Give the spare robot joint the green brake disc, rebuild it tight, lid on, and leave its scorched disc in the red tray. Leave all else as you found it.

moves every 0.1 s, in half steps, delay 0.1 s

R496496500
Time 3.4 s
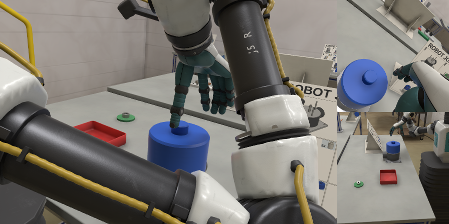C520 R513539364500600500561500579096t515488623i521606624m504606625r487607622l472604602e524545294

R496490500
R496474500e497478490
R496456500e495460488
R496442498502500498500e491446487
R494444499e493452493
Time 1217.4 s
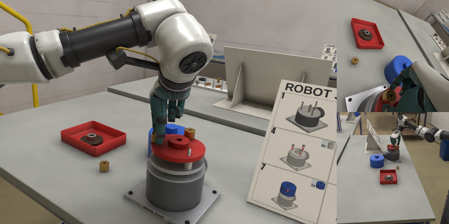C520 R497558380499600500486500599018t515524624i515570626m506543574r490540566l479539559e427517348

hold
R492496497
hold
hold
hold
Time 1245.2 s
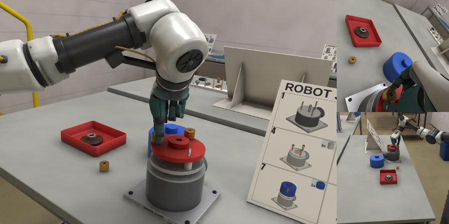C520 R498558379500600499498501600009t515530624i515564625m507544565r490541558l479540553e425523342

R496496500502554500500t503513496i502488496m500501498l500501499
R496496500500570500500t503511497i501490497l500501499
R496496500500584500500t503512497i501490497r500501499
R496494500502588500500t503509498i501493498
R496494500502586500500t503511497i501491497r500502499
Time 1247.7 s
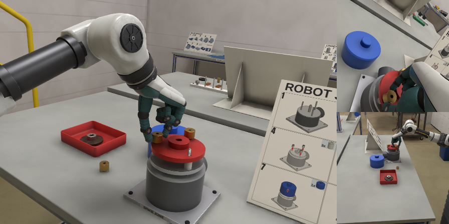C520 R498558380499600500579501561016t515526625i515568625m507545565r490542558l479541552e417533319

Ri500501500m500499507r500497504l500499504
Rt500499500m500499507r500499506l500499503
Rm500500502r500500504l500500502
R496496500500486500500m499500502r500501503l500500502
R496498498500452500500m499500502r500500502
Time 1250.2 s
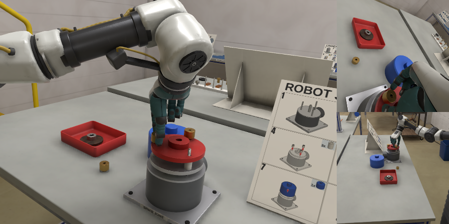C520 R497558379499600500486500599018t515523625i515570625m506543574r490540566l479539559e427517348

hold
Rt500506500i500495500
Rt500503499
Rt501507498i501493498m500500498r500500499l500501499
R492496501t501512496i502489496m500500497r500500497l500500497
Rt501514496i502487496m500500497
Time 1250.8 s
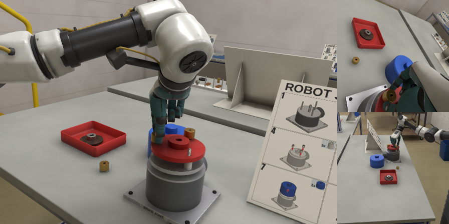C520 R497558379499600500486500599011t515529624i515565625m506543573r490540565l479539559e427517348

Rt501515496i502487496m500500497r500500497l501500497
R492494499500502498500m500500497r500500497l501501498
R494494499500516498500m500500497l501501498
R494494499500532500500m500500497r500500497l500500498
R492494499500544500500
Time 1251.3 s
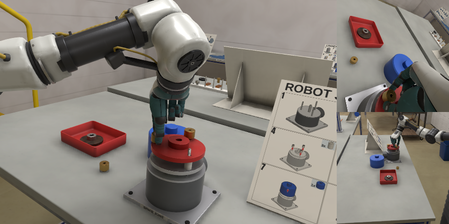C520 R498558379500600499493501600010t515529624i516564625m506543568r490540561l479540555e426520346

R492494499500546500500t502514496m500500497r500501497l500500498
R494496499500554500500
R496496498500570500500t504513496m500500497r500501498l500501498
R494496499502582500500
R494496499502588500500t505513496m500501498r499501498l500501499
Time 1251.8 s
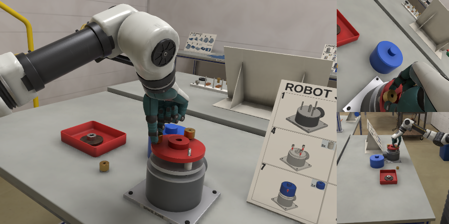C520 R497558380500600499540501591008t513530624i516564625m506543564r490541558l479540552e421529327

R496496498502588500500
R498496500500564500500
Rt504511497i501487496m500501500r500502499l500501500
R498496500500508500500
hold
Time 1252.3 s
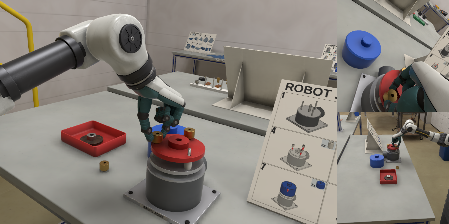C520 R497558380499600500580501561009t515531624i516564625m506545563r490543556l478541551e417532318

R496496498
hold
hold
Rt502507498i501492498
Rt500501500i500499500
Rt500498500i500502500
Rt500496500i500504500
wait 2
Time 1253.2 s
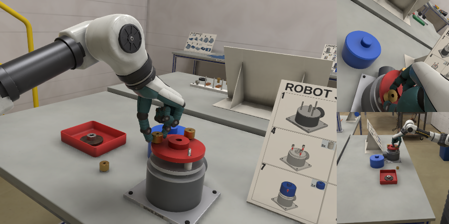C520 R497558380499600500580501560012t515529624i515567625m506545563r490543556l478542551e417532318

Rt500497500m500499504r500498504l501498502
Rm500500506l501498503
Ri500501500m500500506r500498507l501498506
Rt500498500m500500503r500500504
R498496500500486500500m500500502r500500504l500499503
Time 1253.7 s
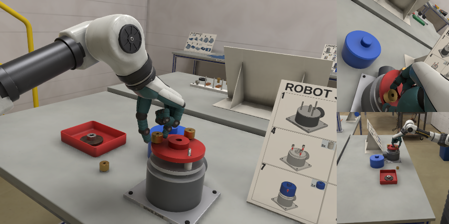C520 R497558380499600500580501560017t515525624i515569625m506545568r490541560l479540554e417532318

R498496500500456500500m500500502l500500502
R498496498500428500500t500499501m500500502r500500502l500500502
R498496498500414500500t500500501m500500502r500500502
R498496500500410500500m500500502
R496496502500422498500m500500502r500499501l500500501
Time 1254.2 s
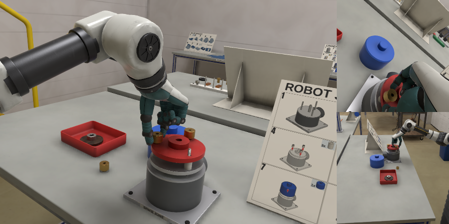C520 R497558379499600499549501587019t515523624i515570625m506544571r490541565l479539559e419530322

R494494503500436498500
R494496499500448498500m500500502
R496494498500452500500
R496496498500460500500m500499501
R492494503500476500500
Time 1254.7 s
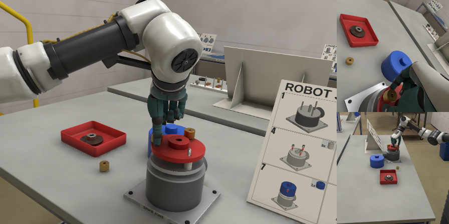C520 R497558379500600500496500600018t515524625i515570625m507544574r490540566l479539560e425523342

hold
hold
hold
hold
R494496499t500505500i500497500
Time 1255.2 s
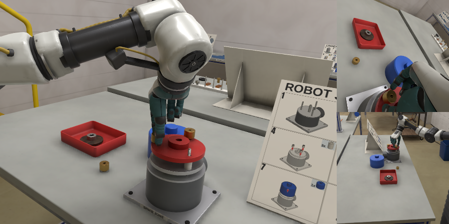C520 R497558379500600500485500599018t515524625i515570625m507543574r490540566l479539560e426518348

Rt500506500i500496500
Rt500506500i500496500
Rt500501500i500496500
Rt500503499i500499500
Rt501508498i501495499m500500499r500500499l500500499
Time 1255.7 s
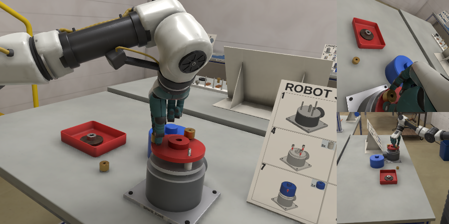C520 R497558379500600500486500599011t515529625i515566625m507543574r490540566l479539560e426518348

Rt501513496i501490497m500500497r500500497l501500497
Rt501515496i501487496
Rt501515496m500500497r500500497
Ri502487496m500500497r500500497l500500497
Rm500500497
Rm500500497r500500497
Rm500500497r500501497l500501498
R496496498500514500500
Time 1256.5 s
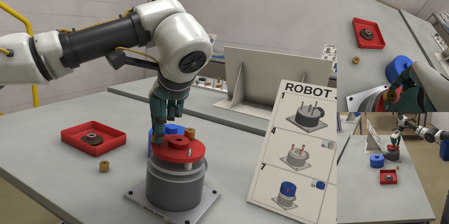C520 R497558379500600500486500599009t515530624i515565625m507543568r490540560l479539555e426518348

R496496498500532500500m500500497r500501498l500501498
R494496499500544498500
R494496501500546498500m500501497r500501498l500501498
R494496501500554500500
R496496500500570500500
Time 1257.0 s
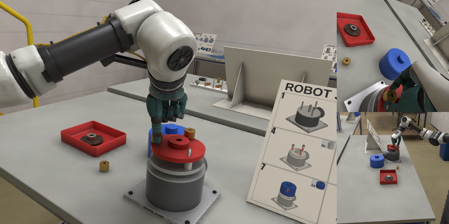C520 R497558379500600499511501599009t513531624i515564625m507544564r490541557l479541552e423527335

R496496500502584500500t504514496m500501499r499501499l500501500
R496496500502588500500
R496496500502588500500
R496496500502562500500
R496496500502530500500
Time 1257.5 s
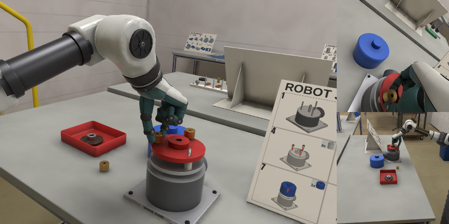C520 R498558380499600499571501570009t513531624i515564625m507545562r490542556l478542551e417531318

R498496500500508500500
hold
hold
R496496500t503508498i501493498
Rt500501500i500499500
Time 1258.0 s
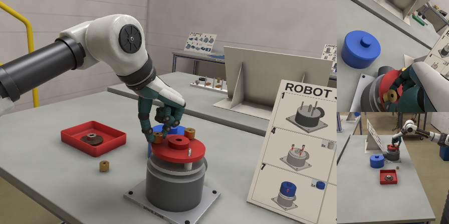C520 R498558380500600500580500560009t514531624i515564625m507545562r490542556l478542551e417533318

Rt500498500i500502500
Rt500496500i500503500
Ri500503500
hold
Rt501497500m500499504r500500503l501498502
Rt501497500m500498507r500499504l500499503
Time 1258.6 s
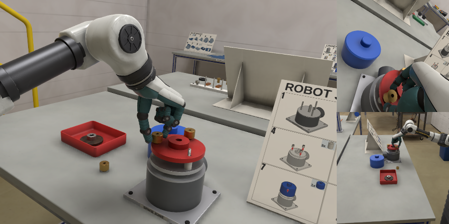C520 R498558380500600500580500560015t513527624i515568625m507545562r490542556l478542551e417532318

Ri500501500m499499508r500498507l501498505
Rm499499507l500499504
R496496500500486500500t501499500m500500505r500500504
R496496500500456500500i500501500m500500502r500500502l500500502
R498494498500428500500m500501502r500500502
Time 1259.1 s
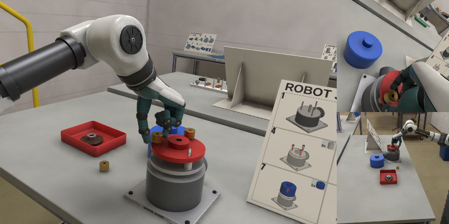C520 R497558380499600500576501565018t515524624i515570625m506543573r490541564l478540557e417532318

R498494496500412500500l500500502
R498496498500412500500r500500502
R496496500500420500500
R494496503500436500500
R494496501500448498500l501499501
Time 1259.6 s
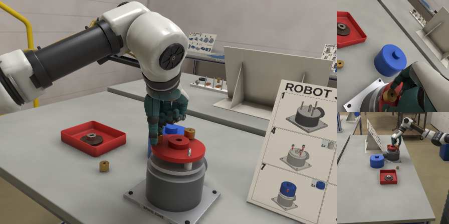C520 R497558379499600500517500599019t515523624i515571625m506544574r490541566l478540559e422528331

R496496498500452498500
R494496499500460498500
R492496503500478500500
hold
R494496497498500500500
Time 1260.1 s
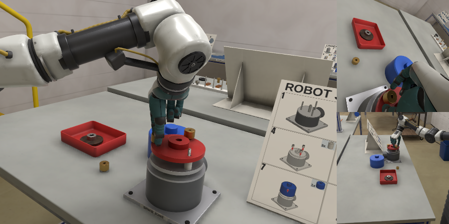C520 R497558380500600500486500599019t515523624i515571625m506544574r490541566l479539560e426519347

R494494497
hold
Rt500504500i500497500
hold
R494496499t500504500
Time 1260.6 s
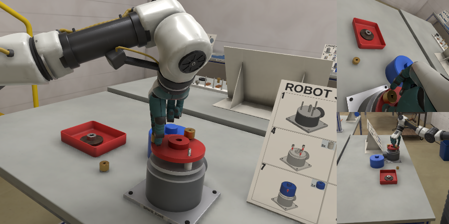C520 R497558379499600499486501599017t515525624i515569625m506544574r490541566l479539560e426518348

Rt500504500i500497500
Ri500497500
Rt500499500i500497500
Ri500497500
Rt500504499r500500499l500500499
Rt500509498i500494498m500500497r500500497l500500498
Rt500507499i500496499l501500497
Rt500507499i500495499m500500497r500500497
Rm500500497r500500497l501500497
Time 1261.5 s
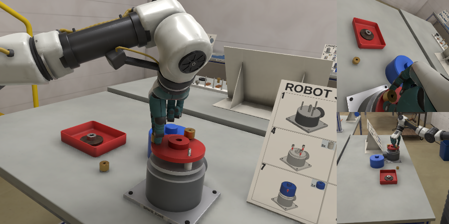C520 R497558379499600499486501599011t515529624i515565625m506544572r490540564l479539558e426518348

Rt500507498i501494498m500500497
Rm500500497r500500497l500500498
R494496499500502498500t500508498i501493498m500500497r500500497l500501498
R496496498500516498500m500500497
R496496498500534500500m500500497r500501497l500501498
